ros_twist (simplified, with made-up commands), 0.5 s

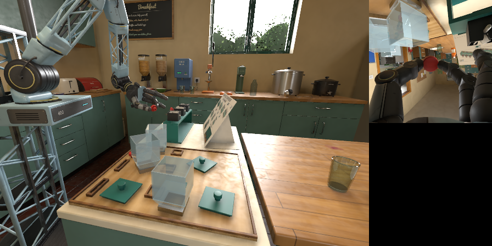R 536 121 222, 71 -53 -47, 66 74 15, 28, tips 0 -26 175, 30 95 176, 0 25 177, -30 95 176. Base. Camera 651 -780 394, 7 96 -28, 100 -7 1

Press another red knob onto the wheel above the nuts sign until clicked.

twist: {linear: {x: 0.001, y: 0.158, z: -0.002}, angular: {x: -0.32, y: -0.27, z: 0.55}}
gripper: {position: 0.013}
thumb: {thumb_x: 0.000, thumb_y: 0.000, thumb_z: 0.000}
index: {index_x: 0.000, index_y: 0.000, index_z: 0.000}
middle: {middle_x: 0.000, middle_y: 0.000, middle_z: 0.000}
ring: {ring_x: 0.000, ring_y: 0.000, ring_z: 0.000}
cmd_vel: {linear: {x: 0.000, y: 0.000}, angular: {z: 0.000}}
